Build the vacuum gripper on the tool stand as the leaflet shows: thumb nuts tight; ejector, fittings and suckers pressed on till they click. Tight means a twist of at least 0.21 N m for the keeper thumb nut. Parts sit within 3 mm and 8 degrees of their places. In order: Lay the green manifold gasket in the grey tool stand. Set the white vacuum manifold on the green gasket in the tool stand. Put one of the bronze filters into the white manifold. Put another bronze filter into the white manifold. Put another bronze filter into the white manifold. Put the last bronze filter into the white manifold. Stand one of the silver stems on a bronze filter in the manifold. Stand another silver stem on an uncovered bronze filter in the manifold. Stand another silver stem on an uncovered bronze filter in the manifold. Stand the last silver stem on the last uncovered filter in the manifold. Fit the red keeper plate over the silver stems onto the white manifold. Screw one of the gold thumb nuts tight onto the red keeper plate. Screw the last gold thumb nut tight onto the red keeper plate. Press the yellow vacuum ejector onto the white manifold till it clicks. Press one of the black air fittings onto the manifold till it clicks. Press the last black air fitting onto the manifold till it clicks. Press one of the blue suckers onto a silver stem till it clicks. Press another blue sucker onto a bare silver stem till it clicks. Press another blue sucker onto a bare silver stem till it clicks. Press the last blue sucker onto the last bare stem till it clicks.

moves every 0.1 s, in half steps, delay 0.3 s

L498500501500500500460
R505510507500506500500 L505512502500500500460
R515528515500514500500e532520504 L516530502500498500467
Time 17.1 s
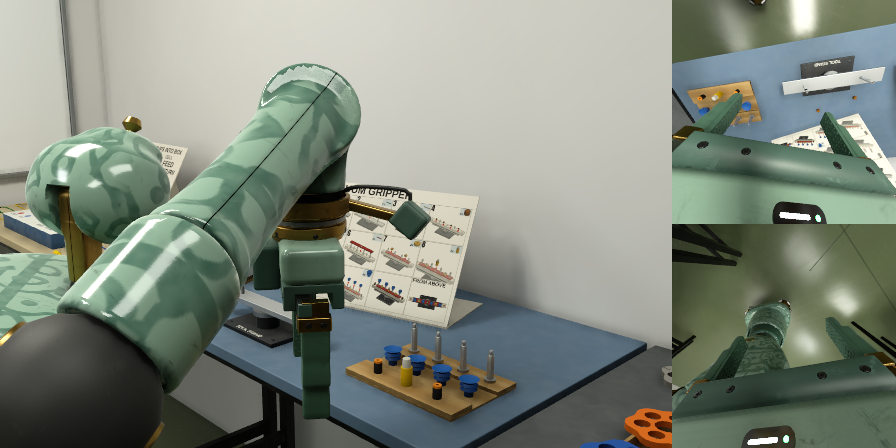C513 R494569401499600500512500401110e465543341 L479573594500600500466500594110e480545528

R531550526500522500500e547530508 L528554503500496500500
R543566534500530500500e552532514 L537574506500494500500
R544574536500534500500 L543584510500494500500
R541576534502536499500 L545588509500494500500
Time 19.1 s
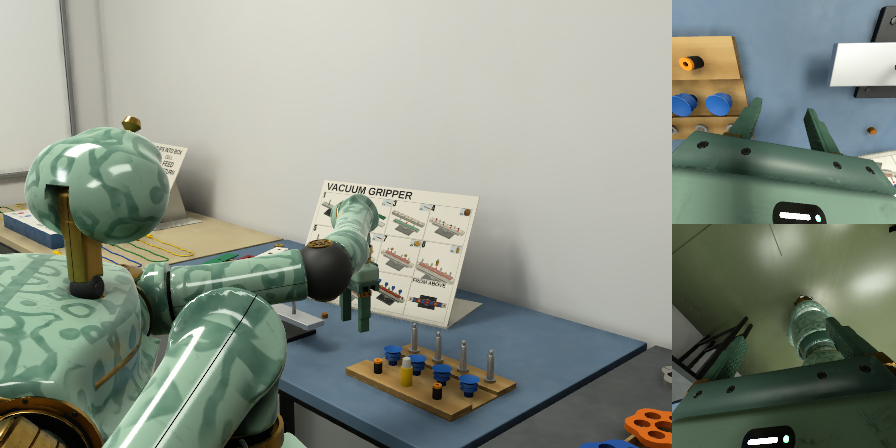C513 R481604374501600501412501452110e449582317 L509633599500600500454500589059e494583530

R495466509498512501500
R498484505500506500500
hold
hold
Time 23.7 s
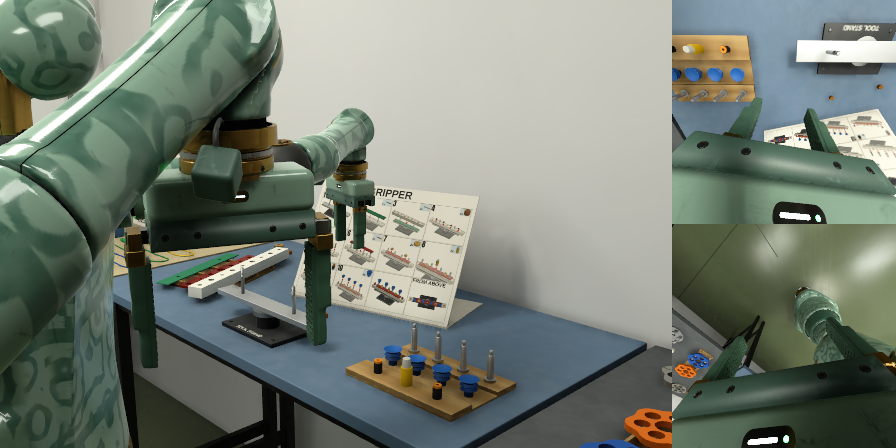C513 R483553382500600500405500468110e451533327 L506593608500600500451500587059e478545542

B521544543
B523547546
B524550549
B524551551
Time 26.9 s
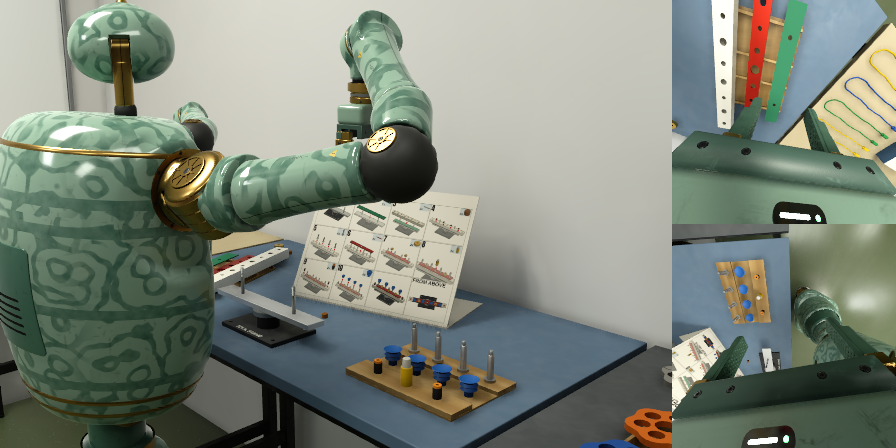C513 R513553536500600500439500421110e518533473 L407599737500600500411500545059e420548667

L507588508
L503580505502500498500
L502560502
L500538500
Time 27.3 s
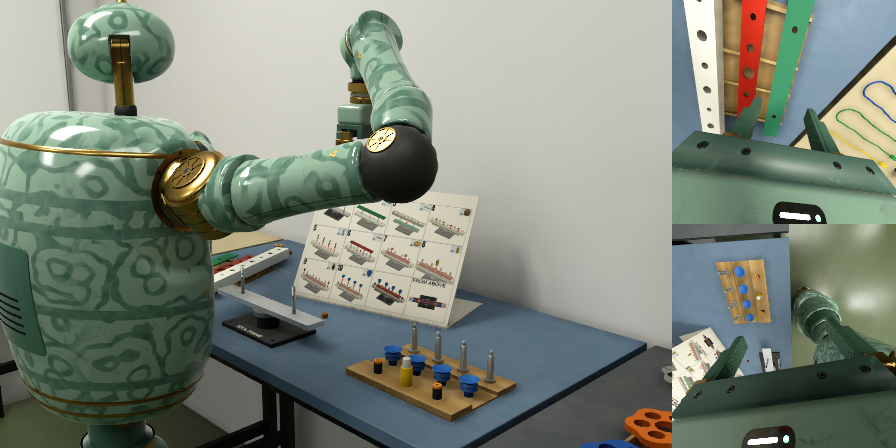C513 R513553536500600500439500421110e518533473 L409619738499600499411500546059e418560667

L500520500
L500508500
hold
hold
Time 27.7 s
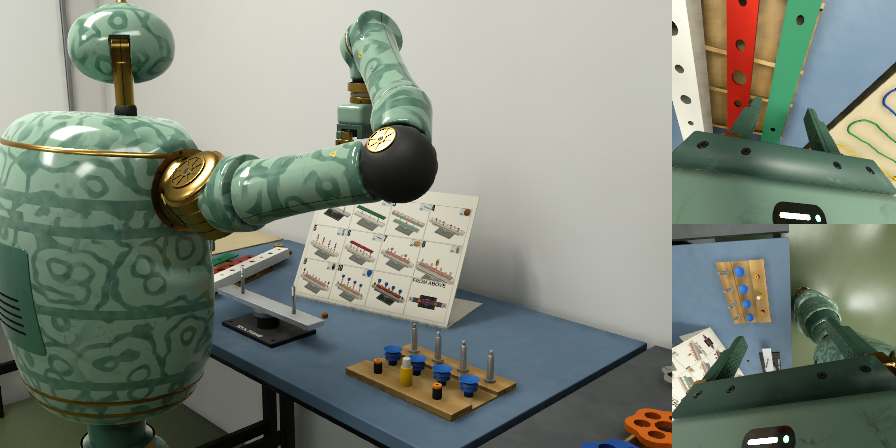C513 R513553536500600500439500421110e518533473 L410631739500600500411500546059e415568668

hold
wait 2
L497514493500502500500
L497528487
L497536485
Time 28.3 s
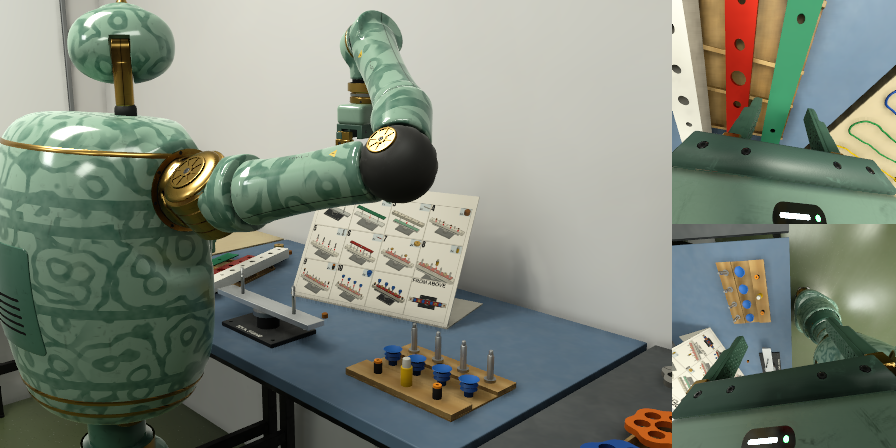C513 R513553536500600500439500421110e518533473 L410632739500600500411500546059e415568668

L499538485500502498500
L499534487
L497524493500500500500
L498514498
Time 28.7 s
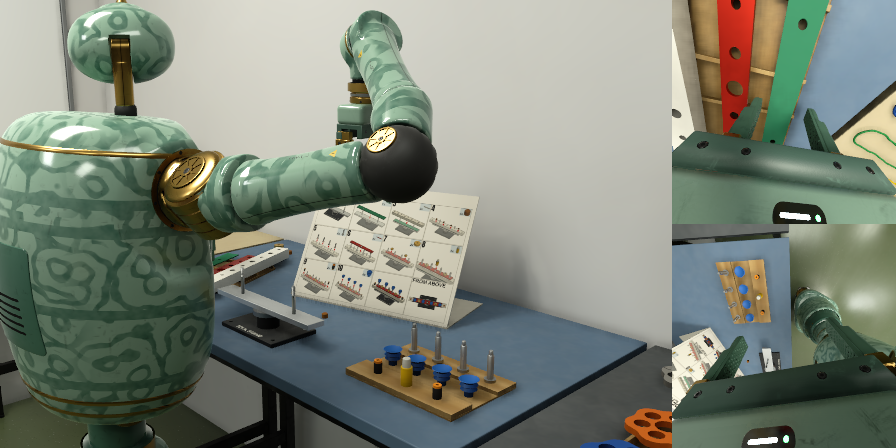C513 R513553536500600500439500421110e518533473 L409638736500600500412500547059e416572666

L498506500
L498502500
hold
L500498500500500500460
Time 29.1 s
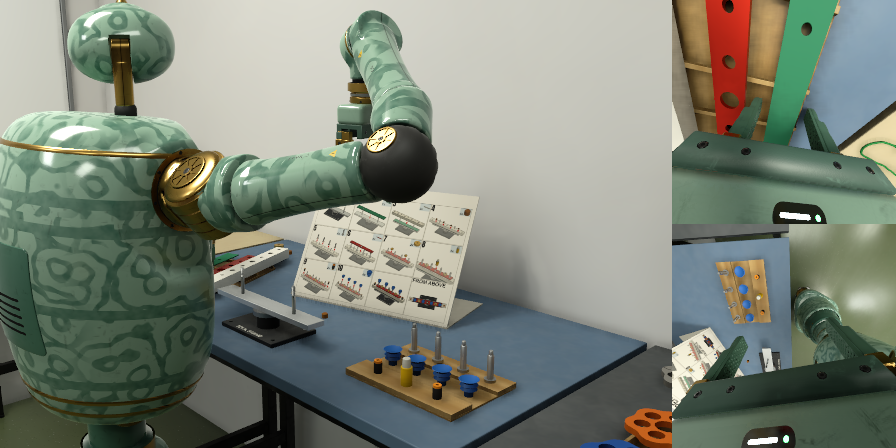C513 R513553536500600500439500421110e518533473 L409643735501600500412501547059e416575665

L500498500500500500460
L500498500500500500460
L498500500500500500490
L498498500500500500490
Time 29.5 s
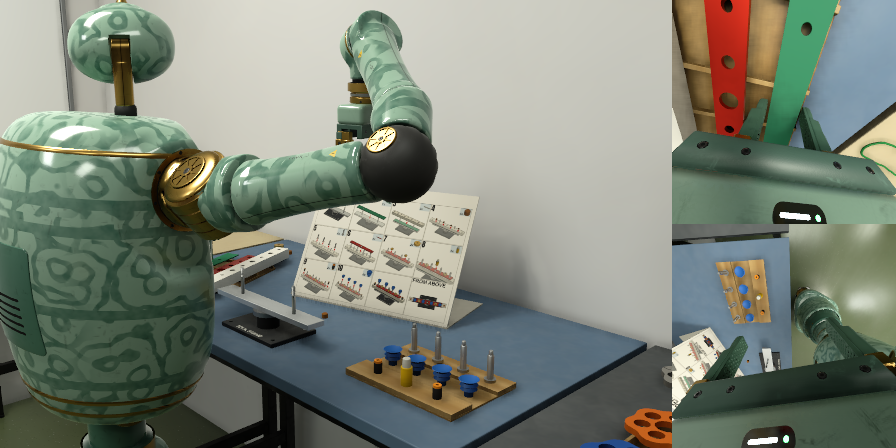C513 R513553536500600500439500421110e518533473 L409644735501600500412501547039e415576665

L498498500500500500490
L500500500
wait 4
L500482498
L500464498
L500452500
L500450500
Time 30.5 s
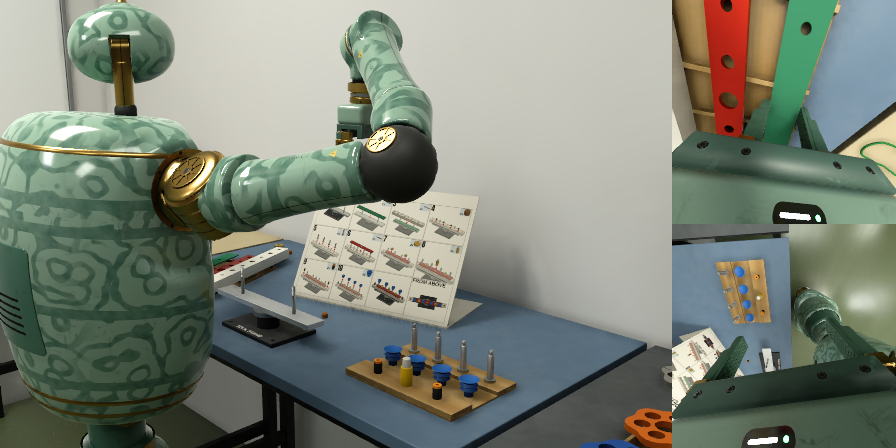C513 R513553536500600500439500421110e518533473 L409644735501600500412501547039e415576665

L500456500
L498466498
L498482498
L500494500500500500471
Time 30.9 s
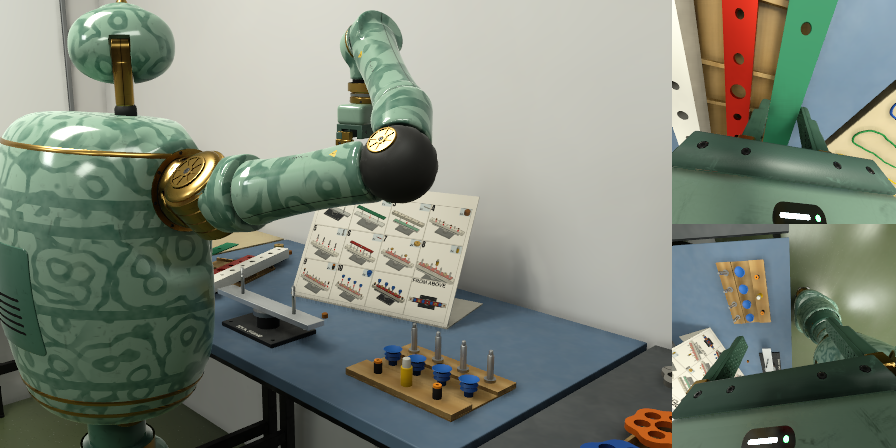C513 R513553536500600500439500421110e518533473 L409634735501600500412501547040e418571665

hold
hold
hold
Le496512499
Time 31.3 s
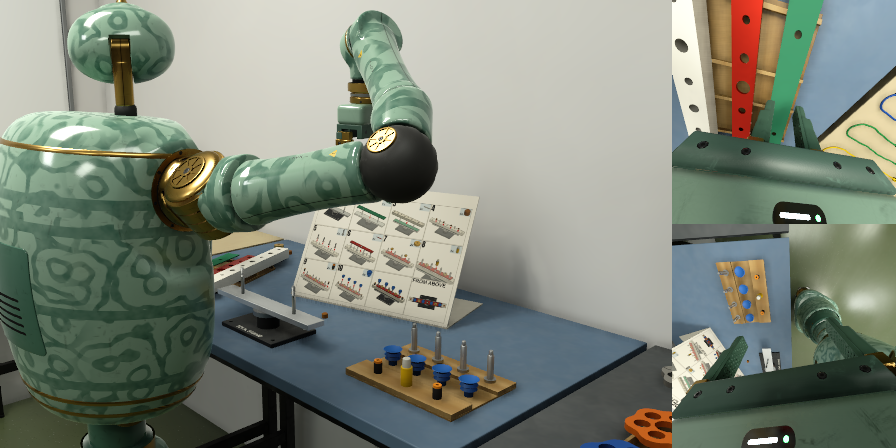C513 R513553536500600500439500421110e518533473 L409630735501600500412501547012e420568664

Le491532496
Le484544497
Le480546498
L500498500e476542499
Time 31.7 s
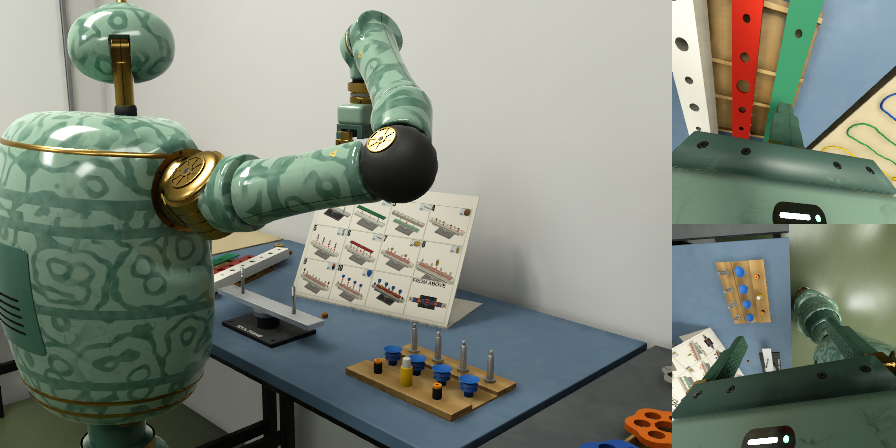C513 R513553536500600500439500421110e518533473 L409630735501600500412501547000e419569664

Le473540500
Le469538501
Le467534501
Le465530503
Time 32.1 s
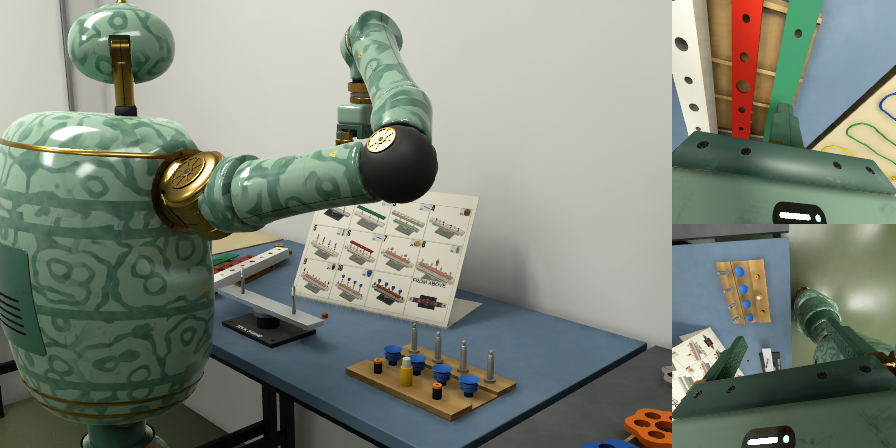C513 R513553536500600500439500421110e518533473 L409630735500600500412500547000e415579664

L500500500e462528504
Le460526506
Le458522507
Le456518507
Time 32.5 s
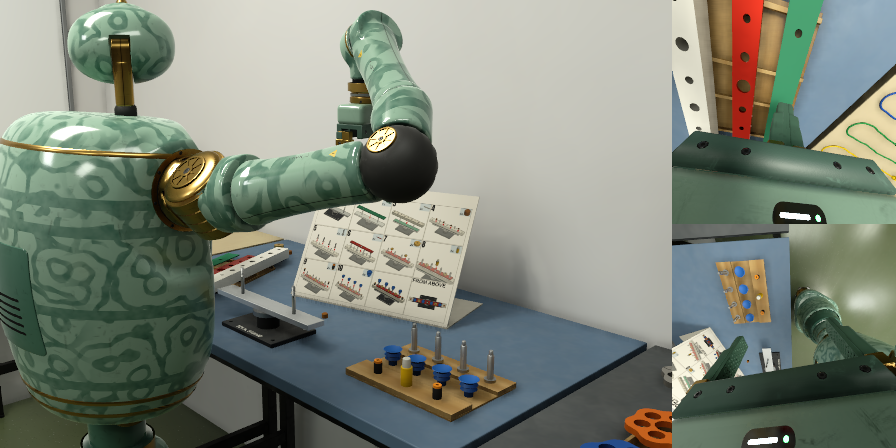C513 R513553536500600500439500421110e518533473 L409630735500600500412500547000e408586664

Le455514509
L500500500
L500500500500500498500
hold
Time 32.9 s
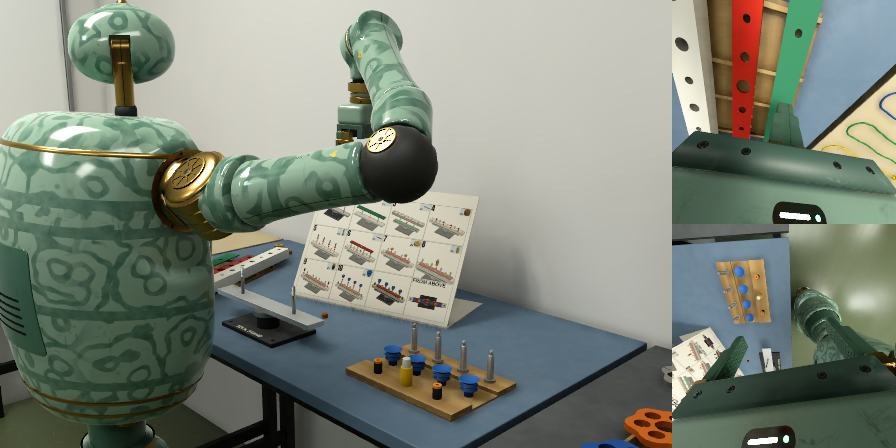C513 R513553536500600500439500421110e518533473 L409630735500600500412500547000e399591666

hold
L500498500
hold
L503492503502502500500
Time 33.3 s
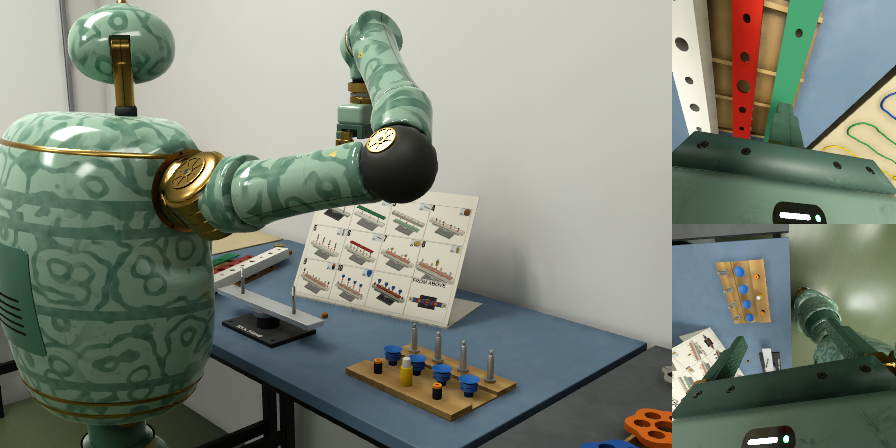C513 R513553536500600500439500421110e518533473 L409630735501600500412501547000e396592666

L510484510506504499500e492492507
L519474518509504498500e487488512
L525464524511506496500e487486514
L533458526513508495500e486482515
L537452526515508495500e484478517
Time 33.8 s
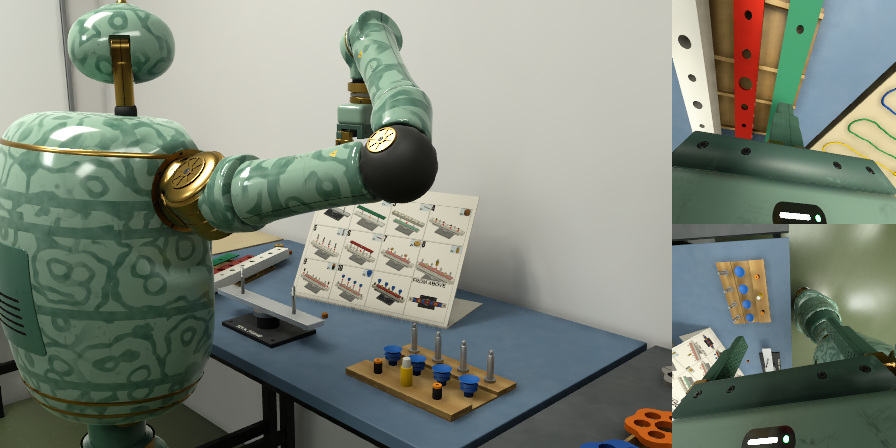C513 R513553536500600500439500421110e518533473 L410629736501600501412500548000e395592667

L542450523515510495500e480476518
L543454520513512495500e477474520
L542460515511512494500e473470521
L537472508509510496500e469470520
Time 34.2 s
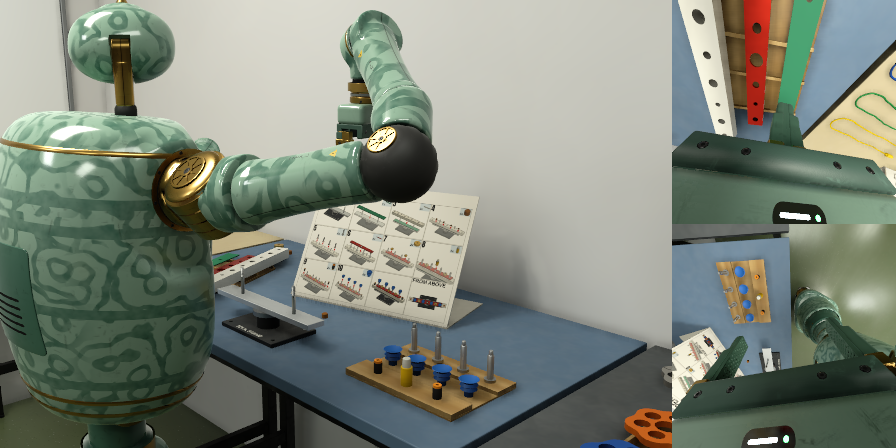C513 R513553536500600500439500421110e518533473 L417619742504599512415497552000e393587670

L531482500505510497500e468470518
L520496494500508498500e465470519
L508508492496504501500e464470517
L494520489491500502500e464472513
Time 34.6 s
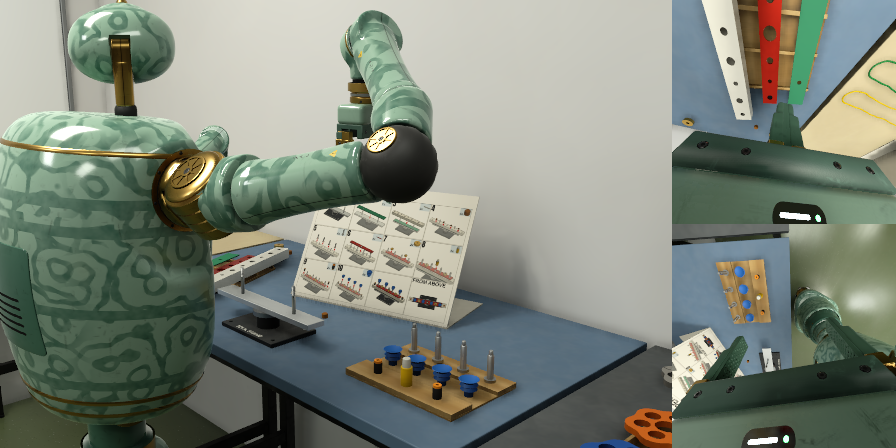C513 R513553536500600500439500421110e518533473 L426611745508598520419494559000e387581675

L483528486489496502500e461474512
L473532484487494501500e459476508
L463536484487490503500e462478506
L456536484487488503500e464478506
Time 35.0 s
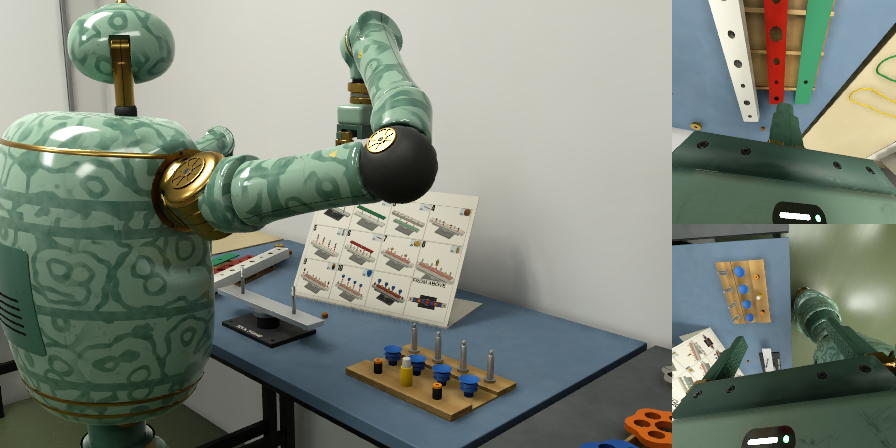C513 R513553536500600500439500421110e518533473 L429612744507598518422494562000e380574678

L452536485487488503500e468486505
L454532488487486503500e473486502
L459528489489488504500e479486502
L467520491491490502500e482490500
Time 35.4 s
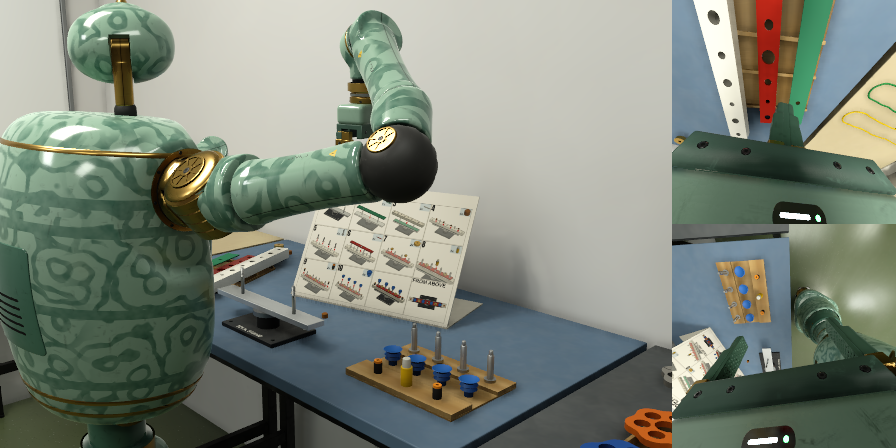C513 R513553536500600500439500421110e518533473 L421620740503600509418497557000e372569680

L477512491494492501500e486496499
L485506495e490496500
L494502499498498500500
hold
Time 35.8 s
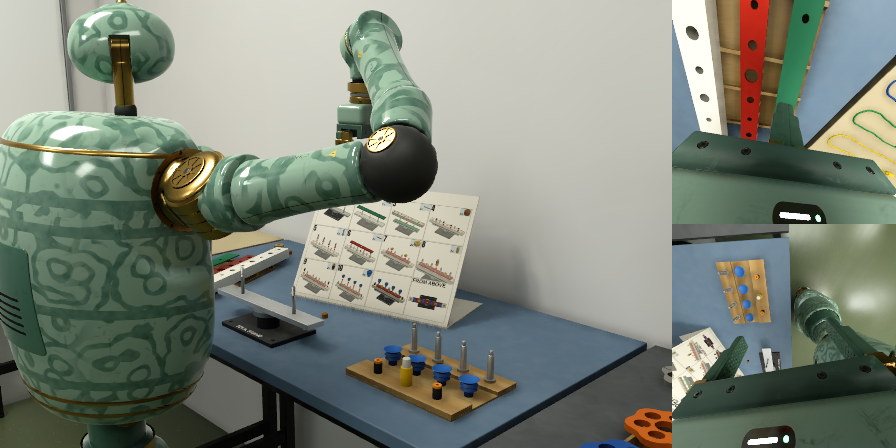C513 R513553536500600500439500421110e518533473 L413626738500600502413499549000e366567681

L500498500500500500500
hold
L500500498500500500540
L500510498500500500540
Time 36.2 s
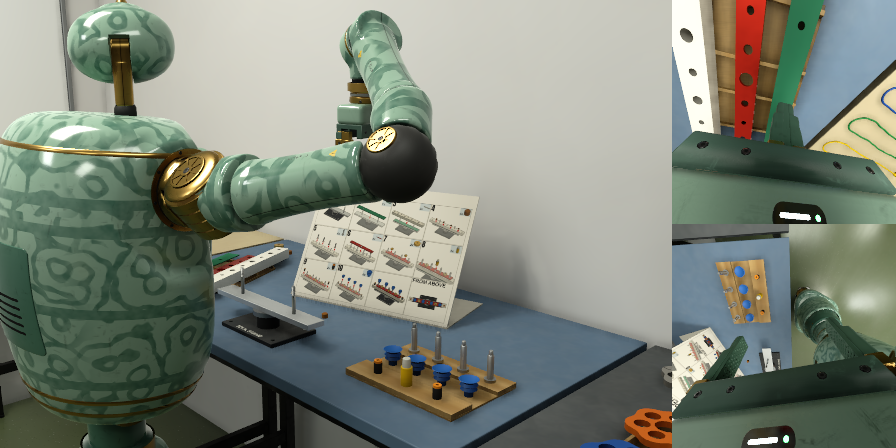C513 R513553536500600500439500421110e518533473 L411627738500600500412500547000e365566680

L500518500500500500540
L500518500500500500526
L498514500
L498508500
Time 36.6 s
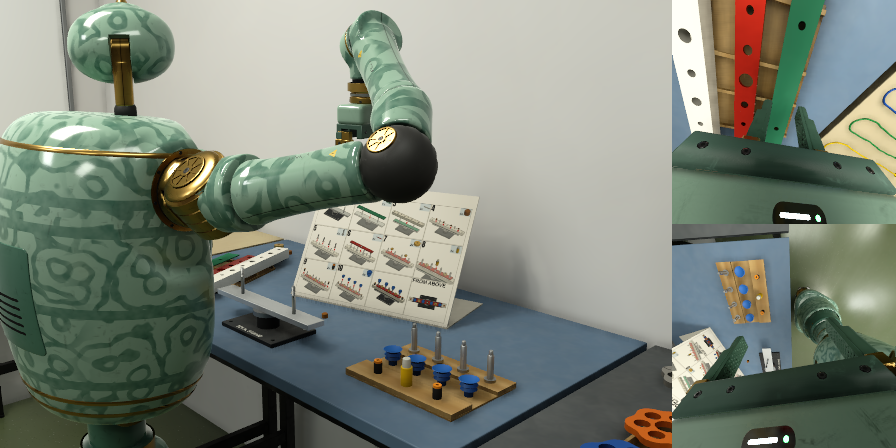C513 R513553536500600500439500421110e518533473 L411629737500600500412500547042e366567680

L500504500
hold
hold
hold
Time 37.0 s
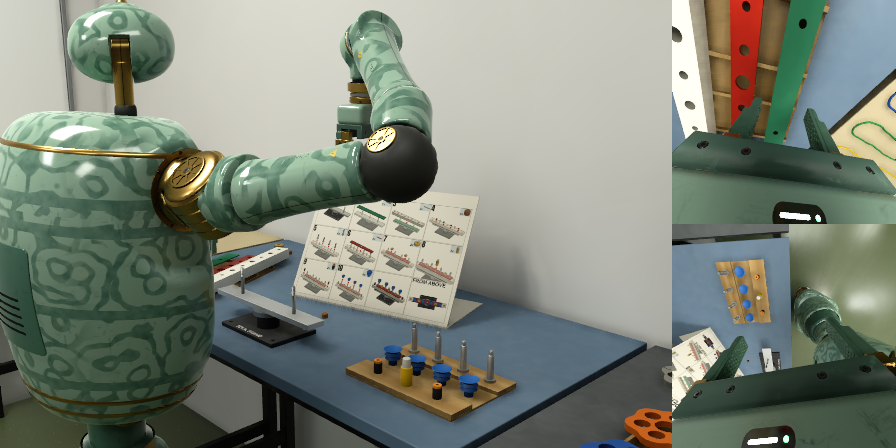C513 R513553536500600500439500421110e518533473 L411632738500600500412500547059e366568680

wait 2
L497512495
L494528490
L492536490
L494536490502500498500
L495532493
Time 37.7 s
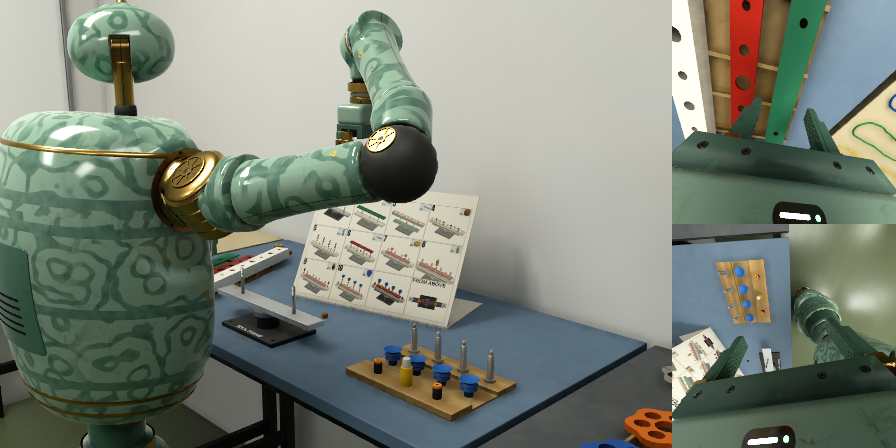C513 R513553536500600500439500421110e518533473 L411633737500600500412500547059e366569680

L497524495
L500514498
L500506500
hold
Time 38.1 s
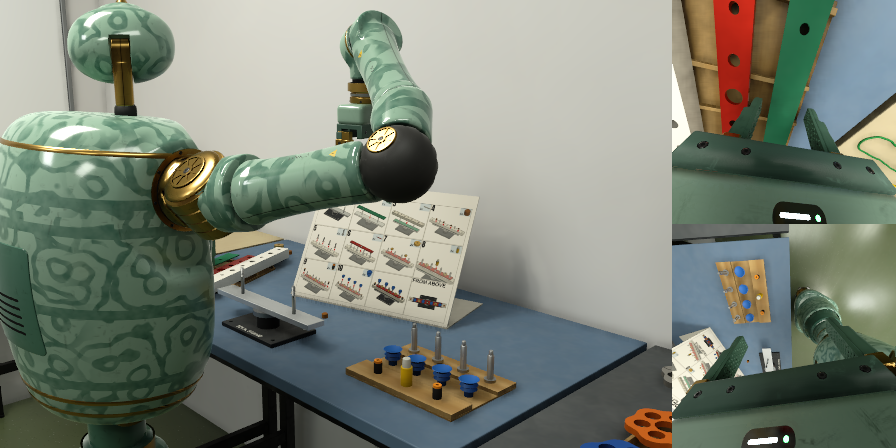C513 R513553536500600500439500421110e518533473 L409641735501600501412500547059e364572679

hold
L500500500500500500460
L500500500500500500460
L500498498500500500460
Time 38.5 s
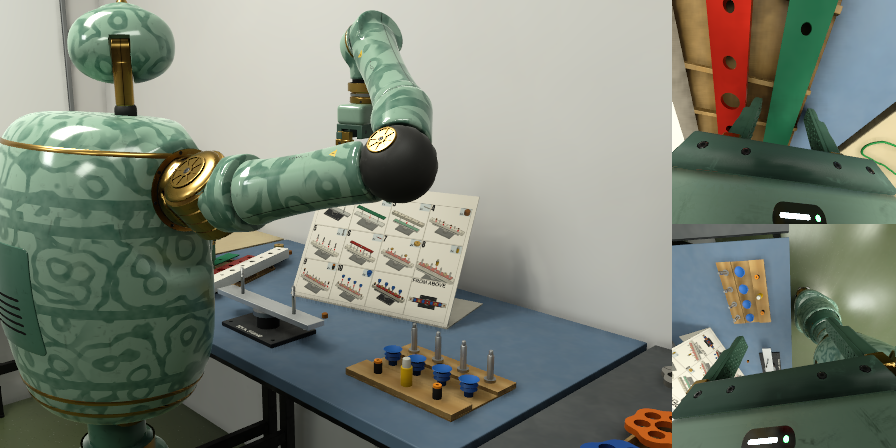C513 R513553536500600500439500421110e518533473 L409643735501600501412500547059e365573679

L498498498500500500490
L498498500500500500490
L500498500500500500490
hold
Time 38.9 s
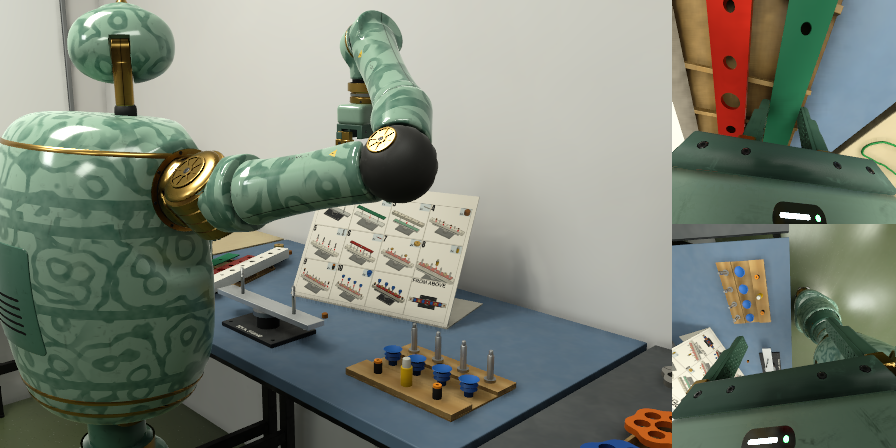C513 R513553536500600500439500421110e518533473 L409643735501600501412500547039e365573679

hold
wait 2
L500476500
L500452498
L501440494
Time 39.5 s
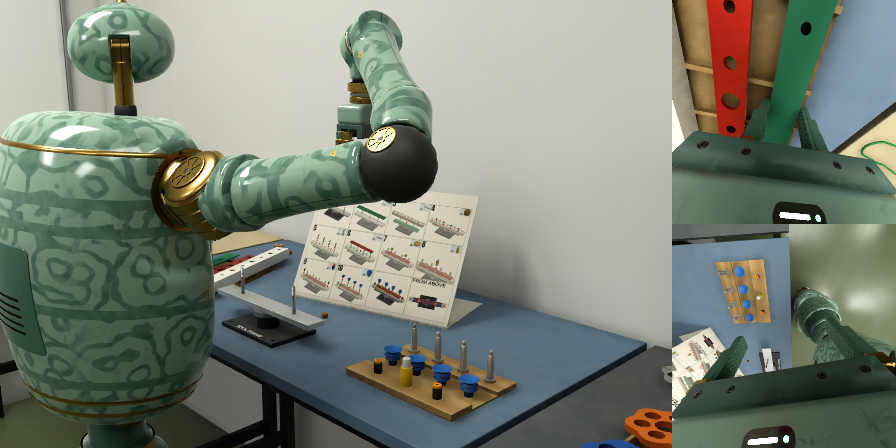C513 R513553536500600500439500421110e518533473 L409643735501600501412500547039e365573679

L504440489498502500500
L515450477498514500500
L524464464498528500500
L531470453500534500500
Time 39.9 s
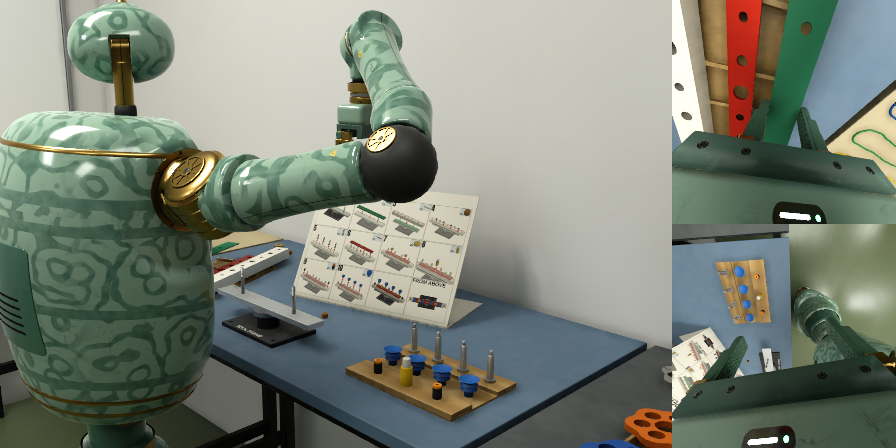C513 R513553536500600500439500421110e518533473 L410633734501600501412500547039e362569679

L534472446500536500500
L537474443498538502500
L537474443498538502500
L539478443498538500500
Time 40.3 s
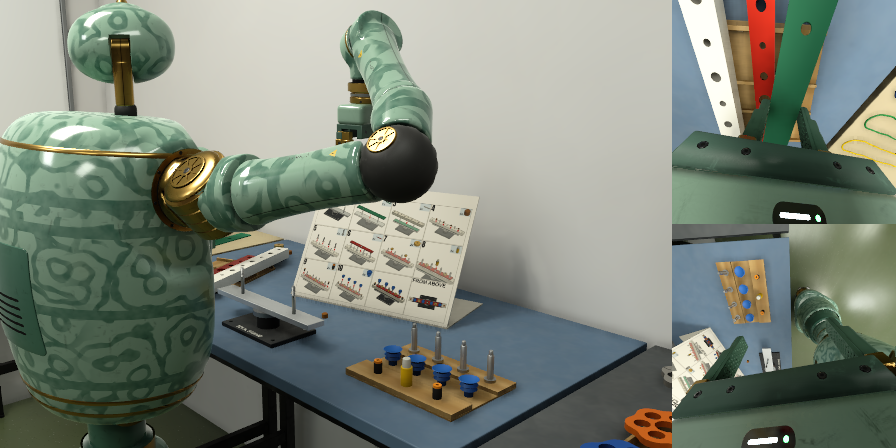C513 R513553536500600500439500421110e518533473 L415625726501600501423500564039e358566679

L537480441498538500500
L537482441498538500500
L539484441498538500500
L539486441498538500500
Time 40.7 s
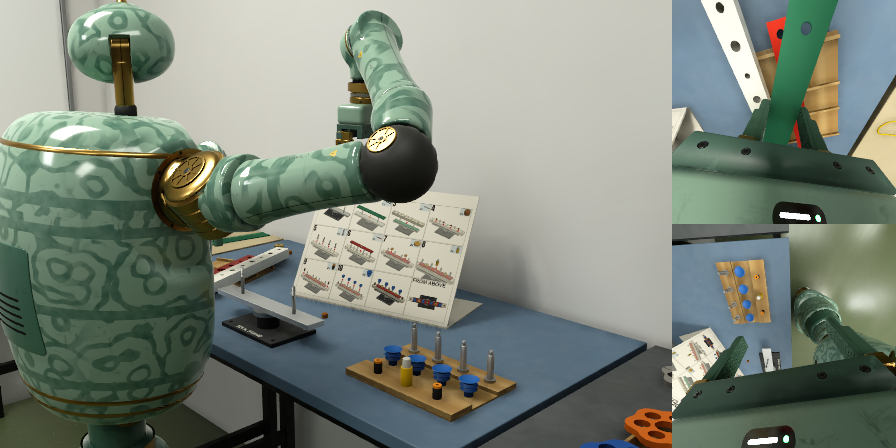C513 R513553536500600500439500421110e518533473 L423620713501600501445500584039e358565680

L539486441500538500500
L539488441500536502500
L540488439498536502500
L537488441498538500500
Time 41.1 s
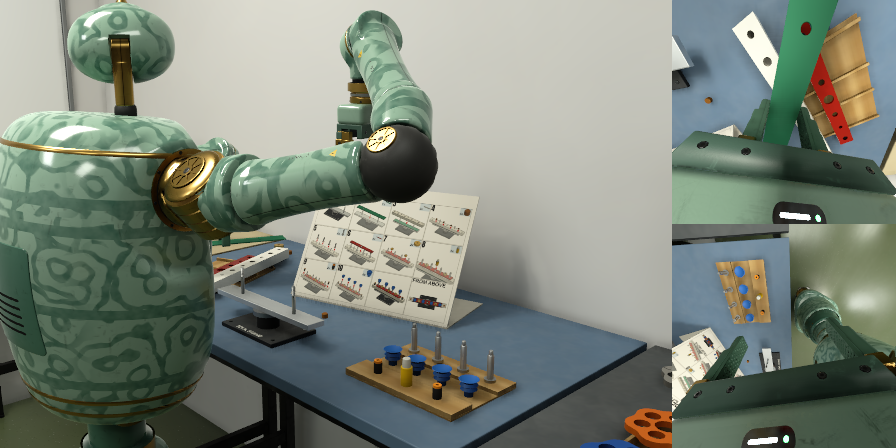C513 R513553536500600500439500421110e518533473 L432616700501600500472500596039e360565680

L537488441500538500500
L539488441500538500500
L539490441500538500500
L537492441498536500500
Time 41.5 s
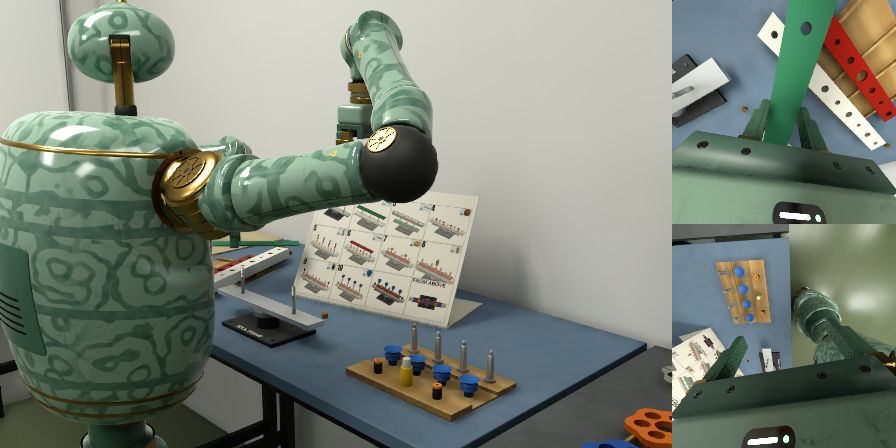C513 R513553536500600500439500421110e518533473 L440614687500600500501500600039e367566681

L537494441498536500500
L539494441500536500500
L539496441500538500500
L537500441498538500500
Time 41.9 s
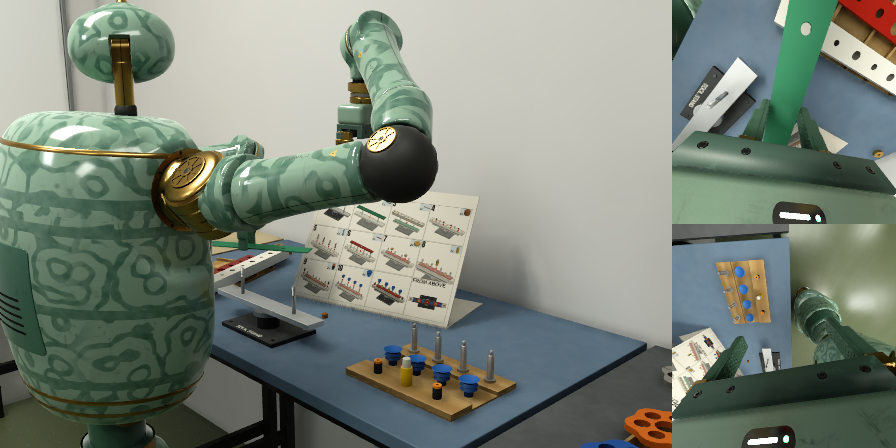C513 R513553536500600500439500421110e518533473 L449612674500600500529500596039e375567681

L537502441498536500500
L537502443500536500500
L536502446500534498500
L528502457500526498500
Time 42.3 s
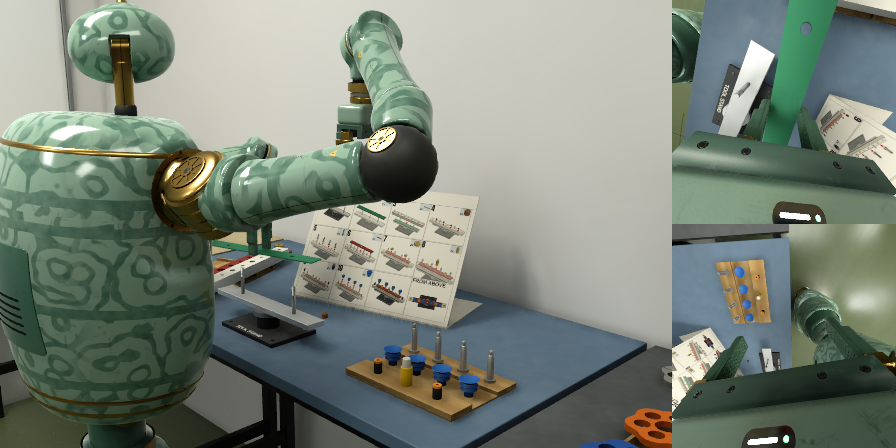C513 R513553536500600500439500421110e518533473 L458612661500600499555501583039e386568679

L517502471500516500500
L507502485500508500500
L503500495
L500498498498502500500
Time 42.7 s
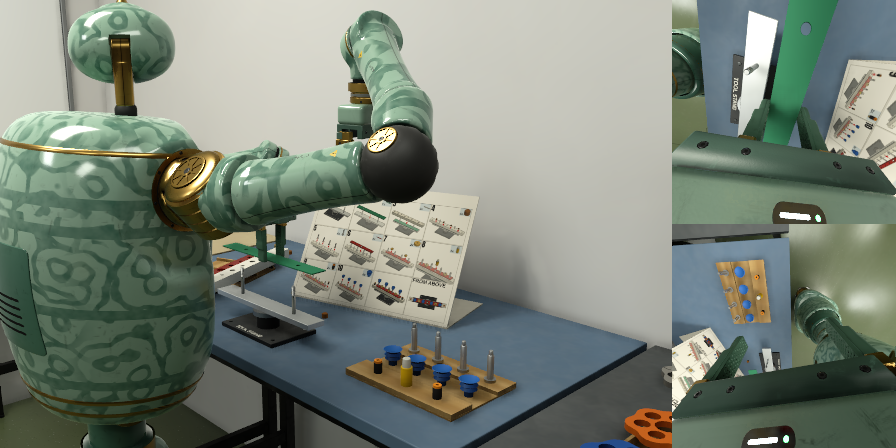C513 R513553536500600500439500421110e518533473 L465612650500600500573500569039e396570676

hold
L500500500500500500500
hold
hold
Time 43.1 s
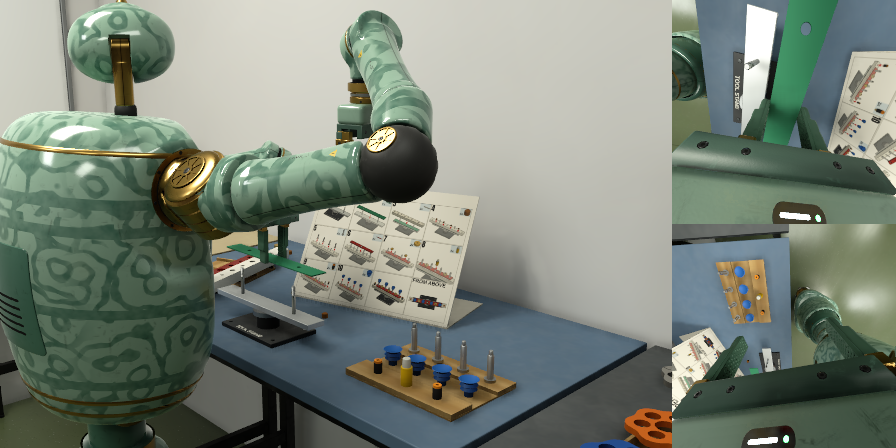C513 R513553536500600500439500421110e518533473 L465612649500600499575500566039e398570676

hold
L498500483
L495502466
L494502460
L494502460
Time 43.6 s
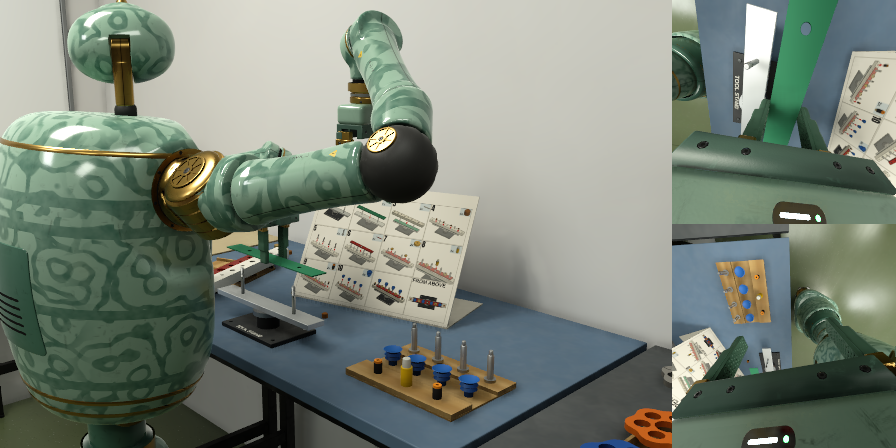C513 R513553536500600500439500421110e518533473 L466613649500600500575500566039e398570676

L494504460500500498500e512508492
L494504460e512510492
L494504460e514504493
L496504462e516502493
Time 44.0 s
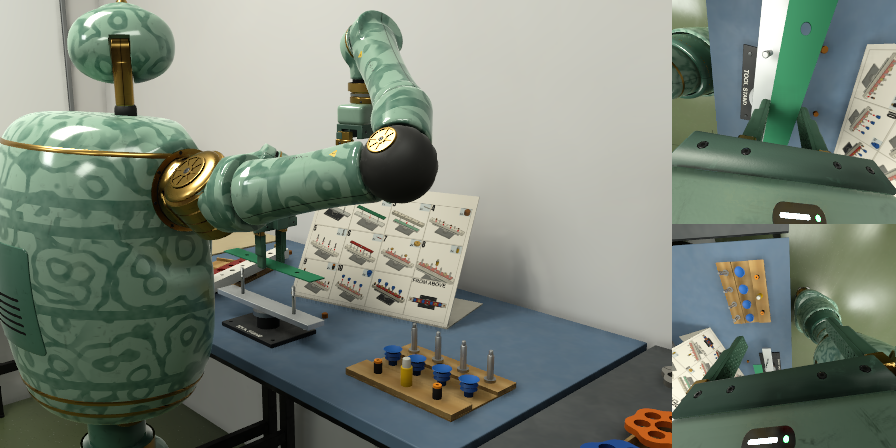C513 R513553536500600500439500421110e518533473 L465613641500600500575500567039e401570675

L498508473e510506494
L497512485e503512495
L497514493
L498514498
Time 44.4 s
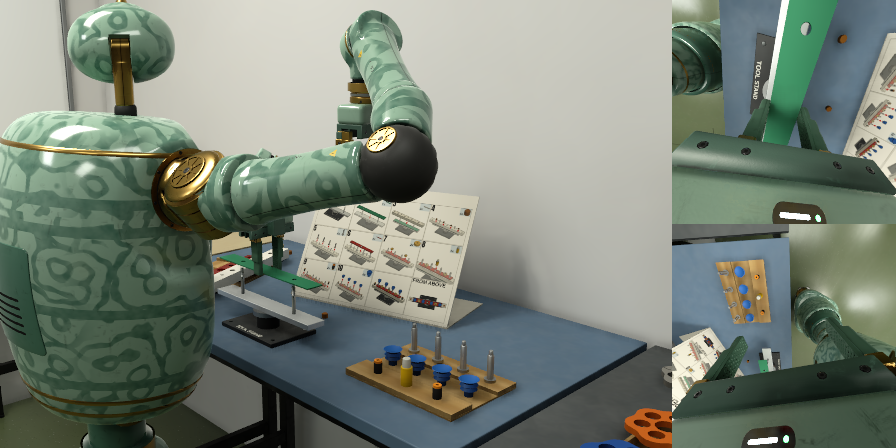C513 R513553536500600500439500421110e518533473 L464615632501600500575499567039e403571673

L500510500
hold
hold
hold
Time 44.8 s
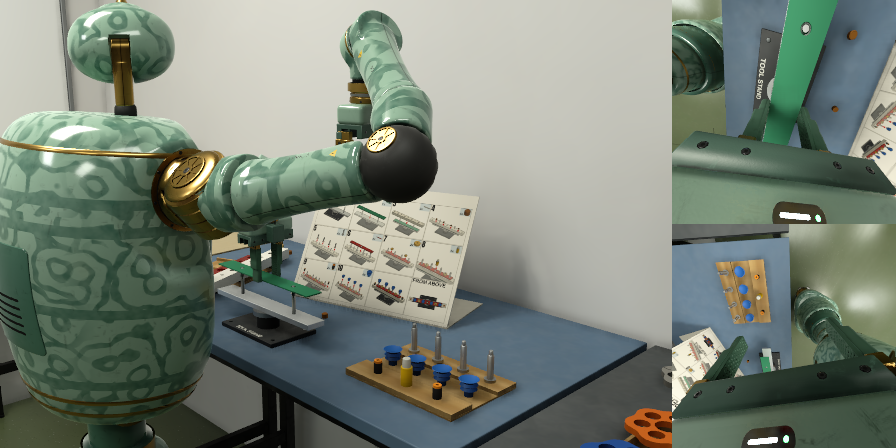C513 R513553536500600500439500421110e518533473 L463618630501600500575499567039e404574672

L498510500
L498520500
L498520500
L500514500
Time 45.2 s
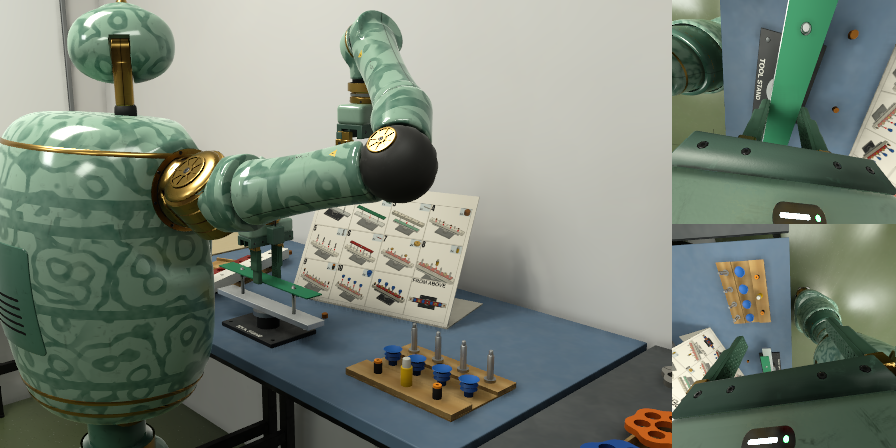C513 R513553536500600500439500421110e518533473 L463618630501600500575499567039e404574672

L500506500
L500502500
hold
L498500500
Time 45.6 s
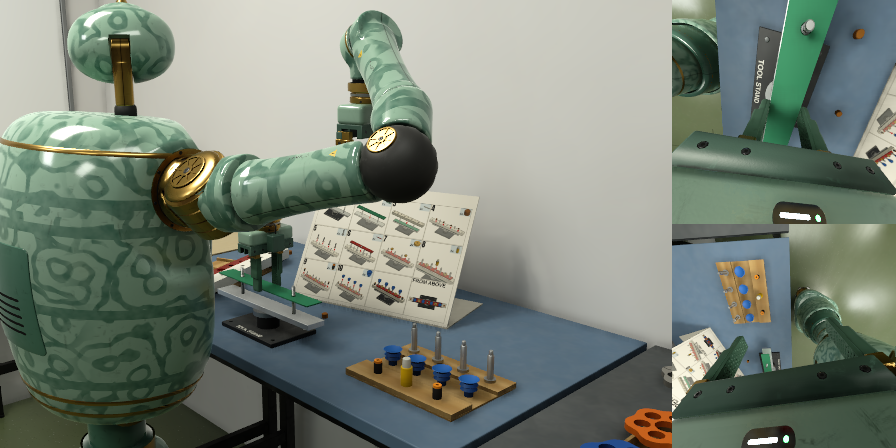C513 R513553536500600500439500421110e518533473 L463623630501600500575499567039e403577671

hold
hold
L500514500
L500528500
L498530500
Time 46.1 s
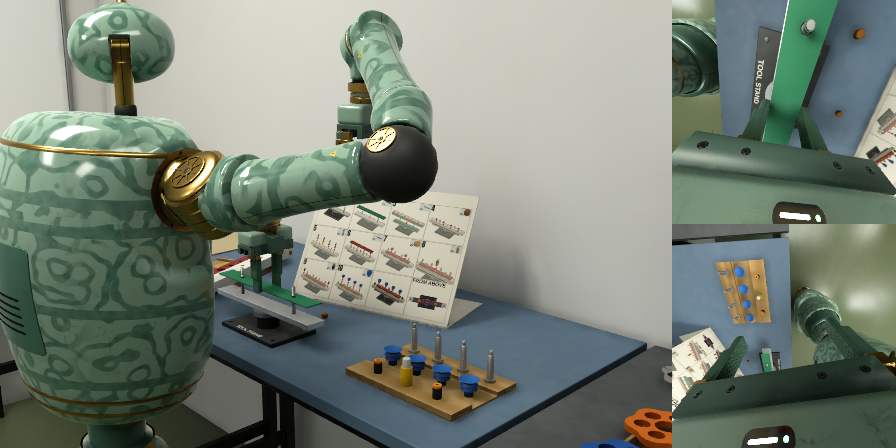C513 R513553536500600500439500421110e518533473 L463623630501600500575499567039e403578671

L498526500
L498520500
L500514498
L500506500
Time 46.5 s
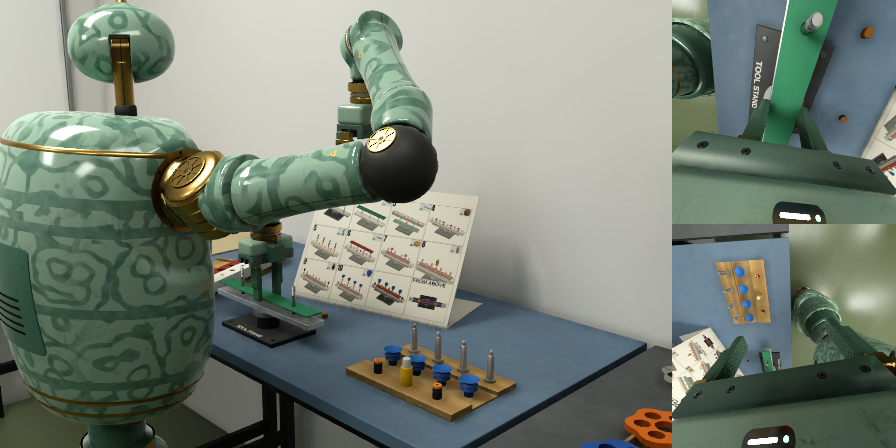C513 R513553536500600500439500421110e518533473 L463628630501600500575499567039e402581670

L500504500
hold
hold
L500504500500498500517
hold
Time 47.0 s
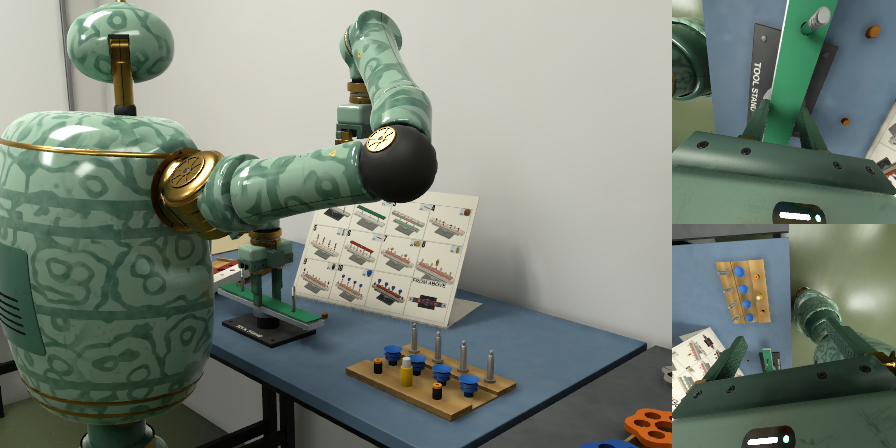C513 R513553536500600500439500421110e518533473 L463631630501600500575499567039e401583669

hold
hold
hold
hold
L500476500
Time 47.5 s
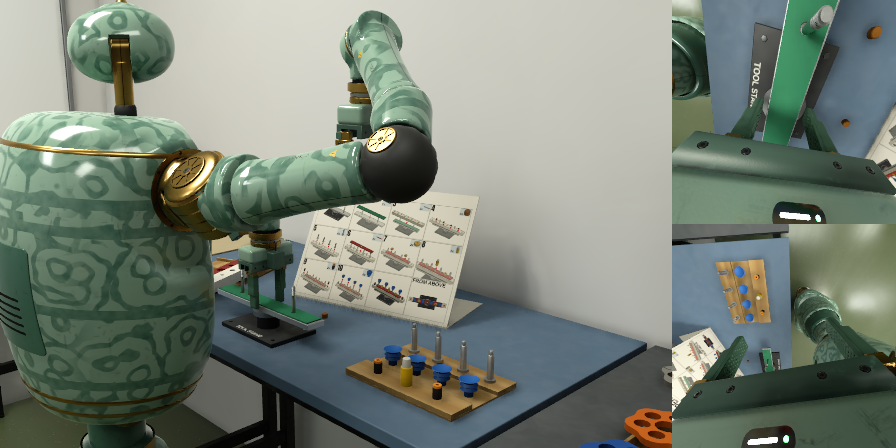C513 R513553536500600500439500421110e518533473 L463631630501600500574499567056e401584669

L500452500
L500438500e512462513
L498436502500502500504
L495440513500506500500
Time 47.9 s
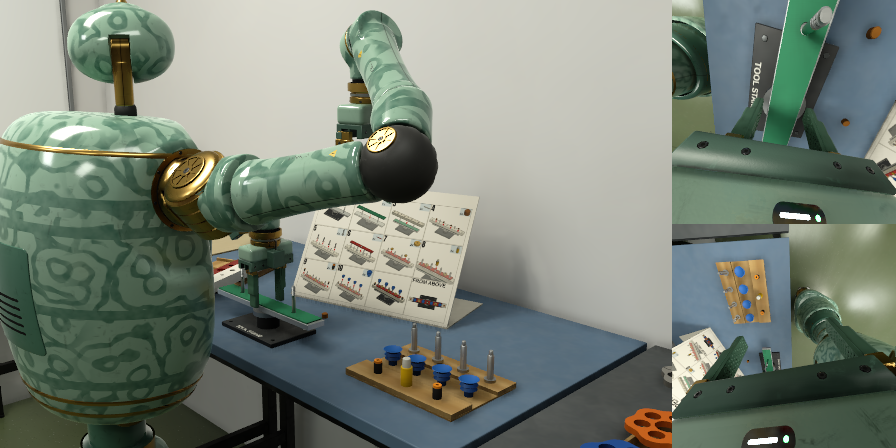C513 R513553536500600500439500421110e518533473 L463629630501600500574499567056e401582670

L491446531500512500500
L483458560500522502500
L474468582500532502500
L471474594500536500500e438500519
